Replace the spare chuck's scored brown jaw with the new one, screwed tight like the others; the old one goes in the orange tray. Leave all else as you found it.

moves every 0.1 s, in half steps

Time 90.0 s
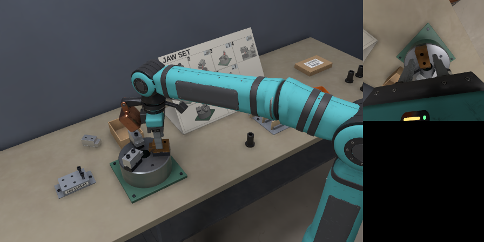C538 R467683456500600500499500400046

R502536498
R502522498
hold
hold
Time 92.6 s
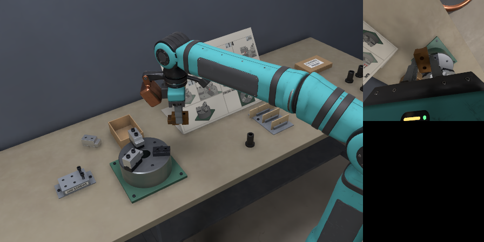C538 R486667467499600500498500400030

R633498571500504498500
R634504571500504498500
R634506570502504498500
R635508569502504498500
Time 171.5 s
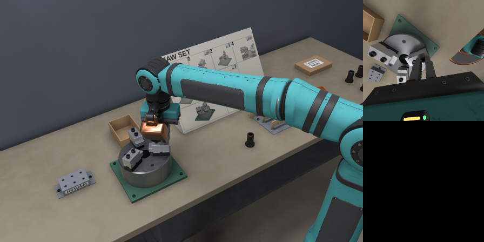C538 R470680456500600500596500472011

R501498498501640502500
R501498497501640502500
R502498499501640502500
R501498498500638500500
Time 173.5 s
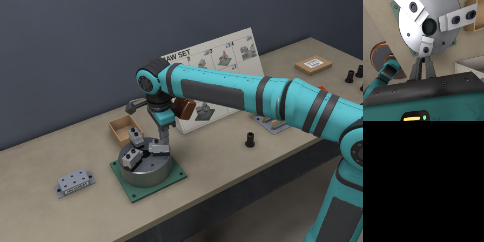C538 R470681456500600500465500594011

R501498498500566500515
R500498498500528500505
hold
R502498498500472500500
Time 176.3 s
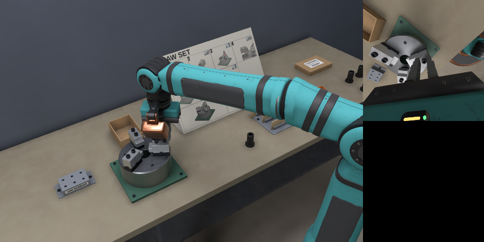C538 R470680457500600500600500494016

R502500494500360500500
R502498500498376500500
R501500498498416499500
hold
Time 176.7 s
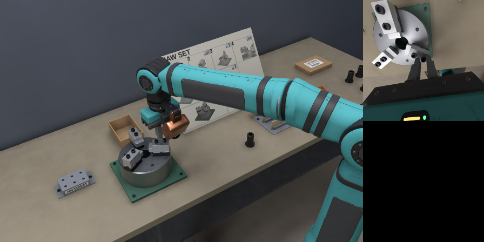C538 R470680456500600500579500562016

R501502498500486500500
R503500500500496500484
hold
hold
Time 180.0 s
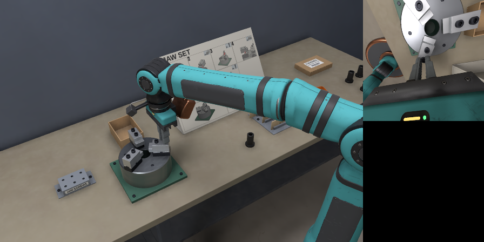C538 R471681456500600500456500590011

R499498497500608500500
R501498498500566500514
R500498498500528500505
hold
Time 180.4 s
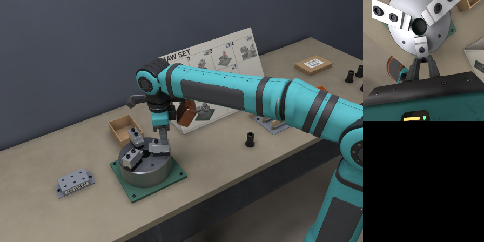C538 R470681456500600500494500600016

R500496498500472500500
R502494498500426500500
R502492498500388500500
R502494498500368500500
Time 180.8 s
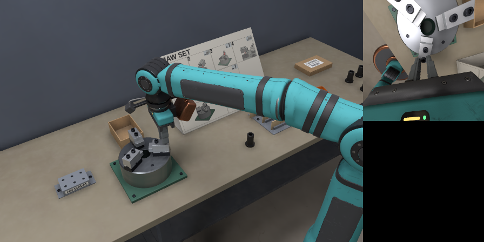C538 R470680456500600500453500588016

R503496499500362500500
R501498498500360500500
R501498499500360500500
R502498499500362500500
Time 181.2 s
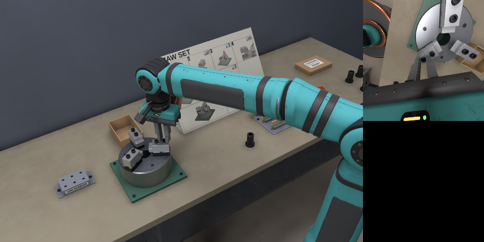C538 R470680456500600500404500527016

R502498499500362500500
R502498500500362500500
R502498500500360500500
R502498499500360500500
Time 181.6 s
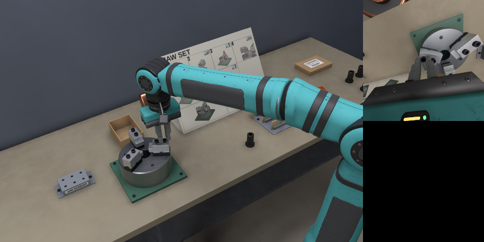C538 R471680456500600501414501449015

R502498496500360500500
R501498496500360500500
R502498499498360501500
R500498500498362501500
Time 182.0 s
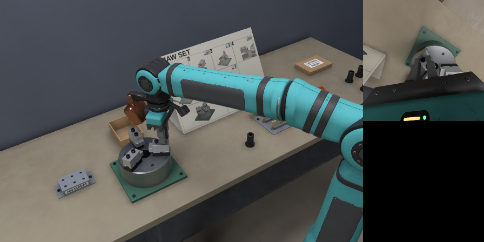C538 R470680456500600500469500405016

R502498499498362501500
R502498500500362500500
R502498500500360500500
R502496499500360500500
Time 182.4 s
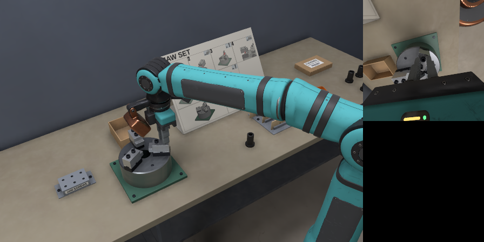C538 R470680456500600500557500418016

R501498498500360500500
R501498498500362500500
R502498499500362500500
R502498499500362500500
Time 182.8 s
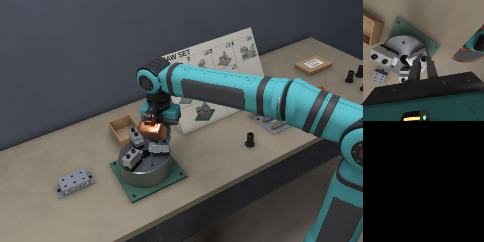C538 R470680456500600500599500485016

R502498499499360498500
R502498500500362498500
R502498500500376498500
R501502498500416500500
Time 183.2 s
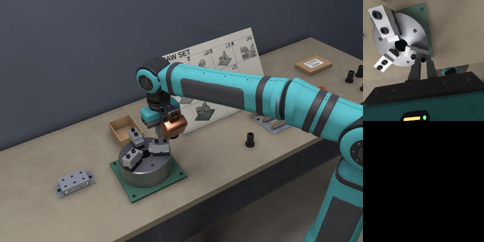C538 R470680456500600500582500558016

hold
R501502498
R501500498500498500484
hold
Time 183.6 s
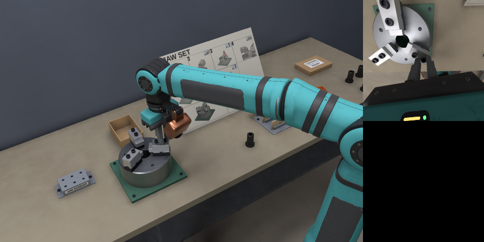C538 R470681456500600500575500566011

hold
hold
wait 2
R501498499500544500500
R501498499500590500500
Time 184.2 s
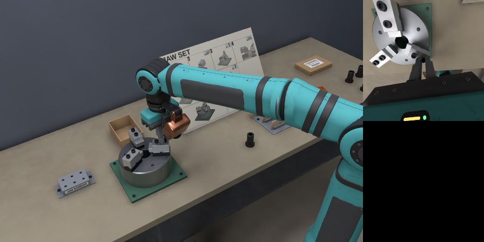C538 R470681456500600500582500557011

R501498498500626500500
R501498498502636501500
R501498498501638503500
R500498498500638502500
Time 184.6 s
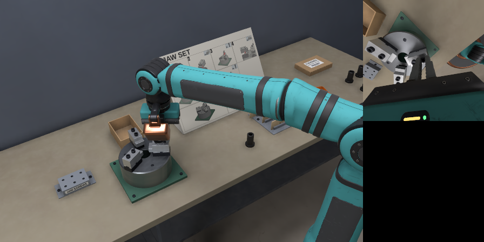C538 R470681456501600500598500482011

R500498498500640502500
R501498498501640502500
R501498497501640502500
R500498497501638502500
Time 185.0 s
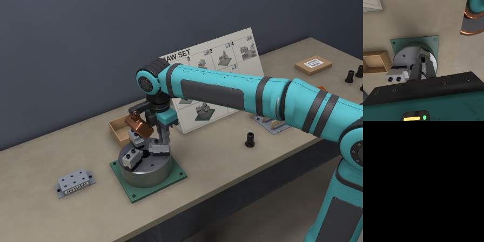C538 R470681456500600500562500422011

R501498498502638501500
R501498498499638502500
R501498498499640502500
R500498498500640502500
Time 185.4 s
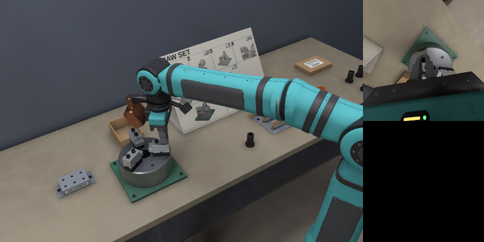C538 R470681456500600500476500403011

R500498498502640500500
R501498497502638499500
R501498497500638500500
R501498499501638501500
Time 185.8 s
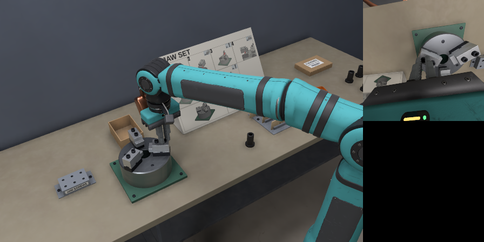C538 R470681456500600500413500451011

R501498498500640500500
R501498498500640500500
R500498498500640500500
R500498498500640500500
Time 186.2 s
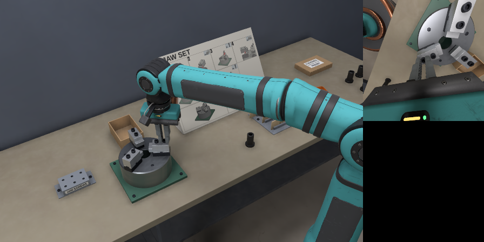C538 R470681456500600500405500530011

R502498498500638500500
R501498497500638500500
R502498499500638500500
R501498499500638500500
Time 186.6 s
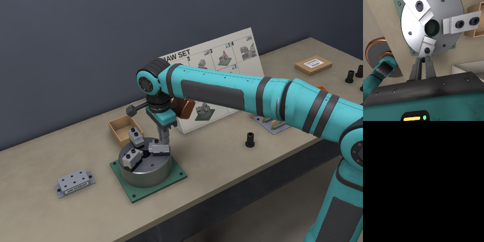C538 R470681456500600500447500585011

R501498498500610500500
R501498498500566500514
R500498498500528500505
hold
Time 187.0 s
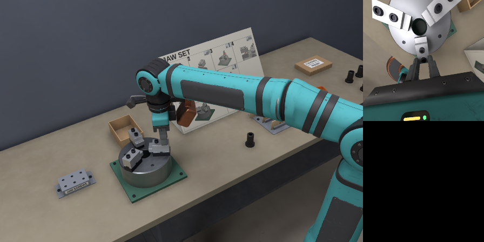C538 R470681456500600500493500600022

R502496498500472500500
R502492498500428500500
R502492498500388500500
R502492500500368500500
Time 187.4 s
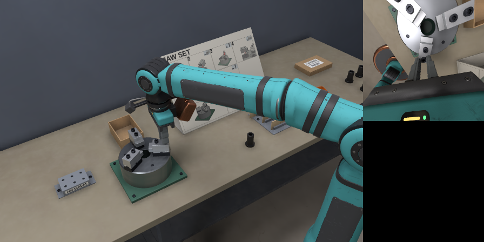C538 R470680456500600500453500589016

R503496499500362500500
R503498499500360500500
R501498499500360500500
R502498499500360500500
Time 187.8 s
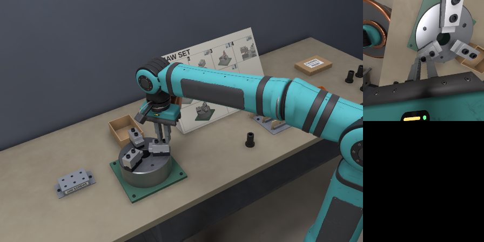C538 R470680456500600500404500527016

R501498497500362500500
R502498500500362500500
R502498498500362500500
R502498499500360500500
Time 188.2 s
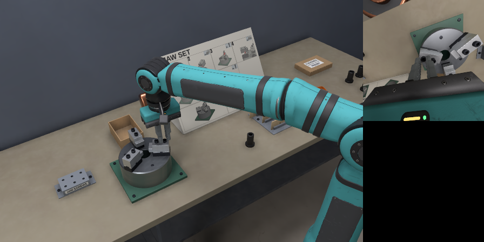C538 R471680456501600500414501449015

R502498496499360502500
R501498498499360502500
R502498499500360500500
R502498499500362500500
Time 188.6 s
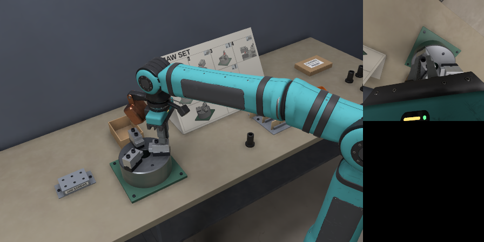C538 R470680456500600500479500402016

R502498499500362500500
R502498500500362500500
R502498500500360500500
R501498498500360500500
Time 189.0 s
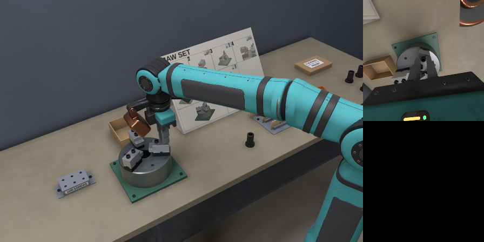C538 R470680456500600500557500418016

R501498498498360499500
R501498498498360499500
R502498499499362498500
R501498497500362500500
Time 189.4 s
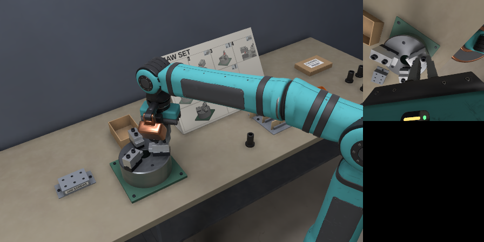C538 R470680456500600500599500485016

R502498499500362500500
R502498500500362500500
R502498500500374500500
R501502498500416500500
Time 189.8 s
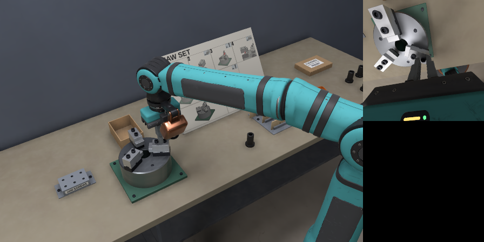C538 R470680456500600500582500558016

R500504496500458500500
R501504498
R501502498500498500484
hold
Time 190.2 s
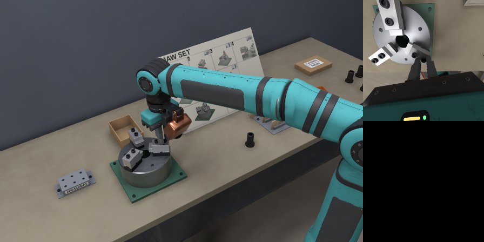C538 R470681456500600500575500566012

R501498499500500500500
R501498499
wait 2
R501498499500546500500
R501498499500590500500
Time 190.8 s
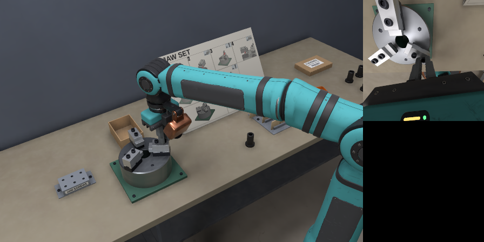C538 R470681456500600500578500563011

R501498498500626500500
R501498498500636500500
R501498498500638500500
R500498498500638500500
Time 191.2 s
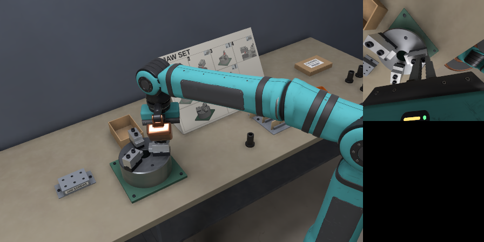C538 R470681456501600500600499492011

R500498498500638502500
R501498498501640502500
R501498497501640502500
R502498499501640502500
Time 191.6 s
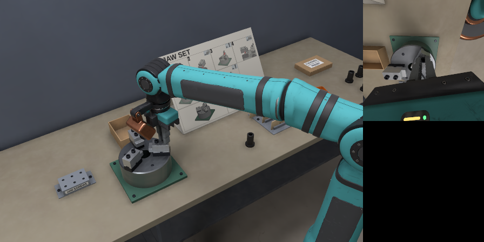C538 R470681456500600500562500422011

R501498498502638501500
R501498498502638501500
R501498498500638500500
R500498498500640500500
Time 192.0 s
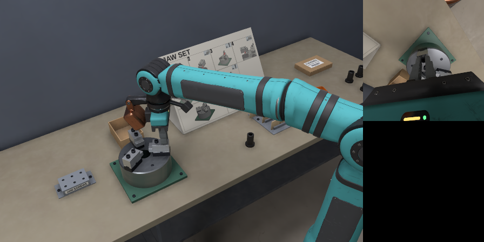C538 R470681456500600500496500400011

R502498498500640500500
R501498497500640500500
R501498497501638502500
R501498499501638501500
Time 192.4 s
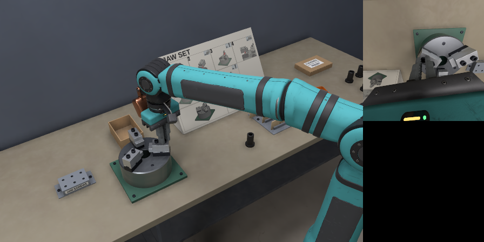C538 R470681456500600500418500442011

R501498498500640500500
R501498498500640500500
R500498498500640500500
R500498498500638500500
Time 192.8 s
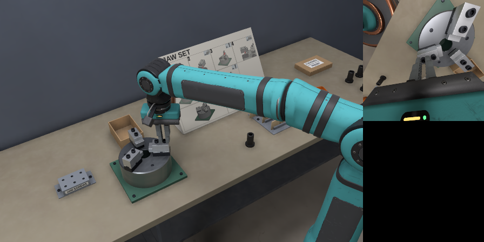C538 R470681456500600500402500520011

R502498498500640500500
R501498497500636500500
R502498499500602500500
hold
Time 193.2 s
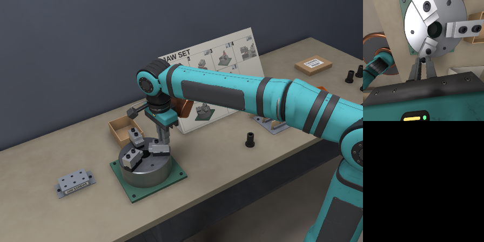C538 R470681456500600500443499582013

hold
R501498498500506500500
hold
hold
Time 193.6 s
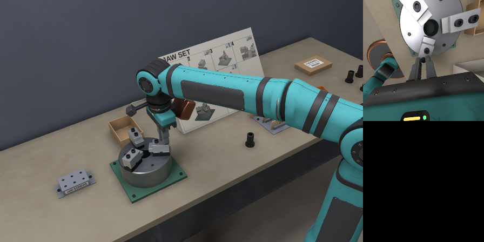C538 R470681456500600500451500587012

hold
R501498498500500500514
R501498498500500500503
hold
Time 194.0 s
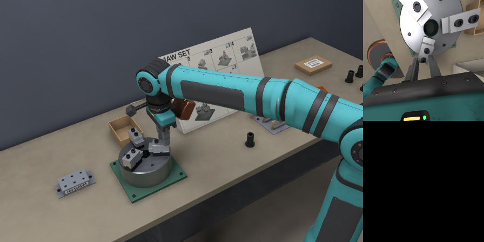C538 R470681456500600500451500587016

R503498499
hold
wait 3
R501472498
R500442500500500500540
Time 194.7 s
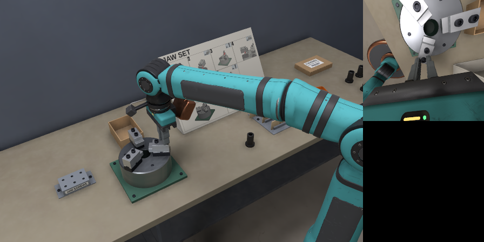C538 R470681456500600500451500587015

R491404500500500500540
R478382499500500500540
R463382497500500500540
R451396497500500500540
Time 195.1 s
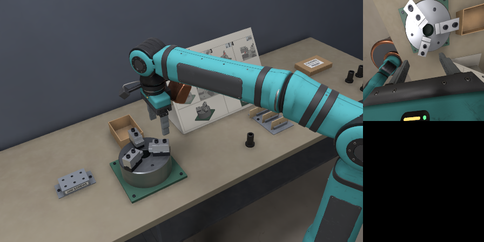C538 R467663456500600500451500587088

R455422498500500500523
R464446498
R480470498
hold
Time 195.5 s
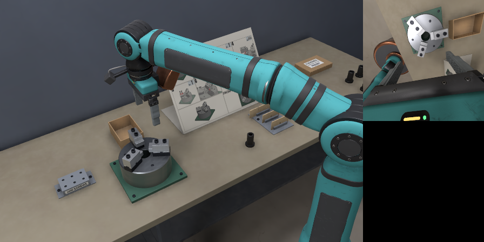C538 R460653456500600501451500587110

hold
hold
hold
hold
